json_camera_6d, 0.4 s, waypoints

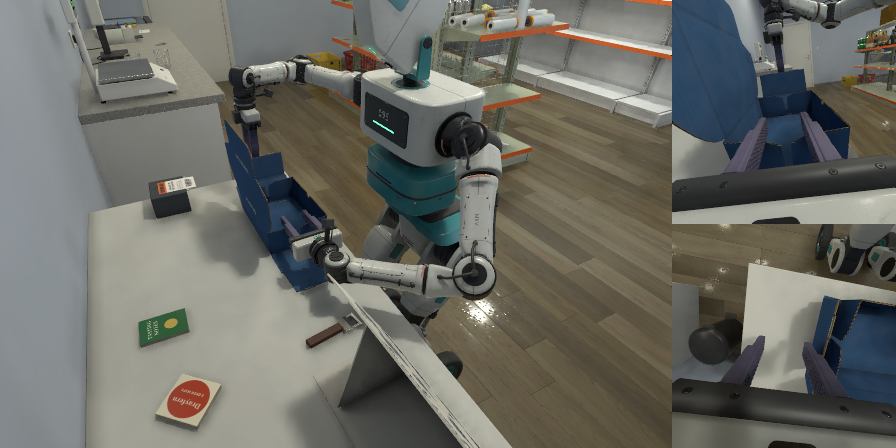R -283 -235 1392, 1 81 58, 47 51 -72, 62. L -115 -16 1152, -46 -45 76, 89 -28 37, 54. Base. Camera 1522, -1 -81 -58
{"right": {"position": [-0.283, -0.235, 1.392], "rotation": [0.884, -0.282, 0.372, 0.467, 0.511, -0.722], "gripper": 0.062}, "left": {"position": [-0.115, -0.016, 1.152], "rotation": [-0.042, -0.846, -0.531, 0.886, -0.277, 0.371], "gripper": 0.054}, "base": [0.000, 0.000, 0.000]}

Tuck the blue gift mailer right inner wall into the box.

{"right": {"position": [-0.282, -0.227, 1.398], "rotation": [0.882, -0.283, 0.377, 0.471, 0.508, -0.721], "gripper": 0.062}, "left": {"position": [-0.115, -0.013, 1.154], "rotation": [-0.054, -0.850, -0.523, 0.884, -0.284, 0.370], "gripper": 0.054}, "base": [0.000, 0.000, 0.001]}
